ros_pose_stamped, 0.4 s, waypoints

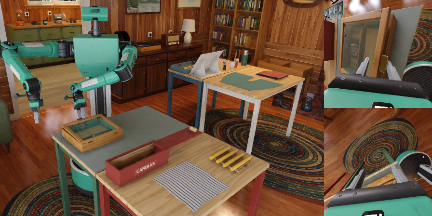R 634 -334 963, 0 0 -100, -98 -21 0, 80. L 453 -100 870, 56 16 -81, -69 -46 -56, 52. Base. Camera 2232 126 1696, -90 16 -39, 16 99 4
right_pose: {position: {x: 0.6343, y: -0.3338, z: 0.9628}, orientation: {x: 0.778, y: -0.628, z: 0.000, w: 0.003}}
right_gripper: {position: 0.0796}
left_pose: {position: {x: 0.4530, y: -0.0999, z: 0.8697}, orientation: {x: -0.827, y: 0.473, z: -0.213, w: 0.219}}
left_gripper: {position: 0.0517}
base: {forward: 0.0000, left: 0.0000, turn_left: 0.000}

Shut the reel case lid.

right_pose: {position: {x: 0.6343, y: -0.3337, z: 0.9626}, orientation: {x: 0.778, y: -0.629, z: -0.001, w: 0.004}}
left_pose: {position: {x: 0.4375, y: -0.1088, z: 0.8517}, orientation: {x: -0.824, y: 0.476, z: -0.215, w: 0.217}}
left_gripper: {position: 0.0514}
base: {forward: -0.0003, left: 0.0005, turn_left: 0.000}
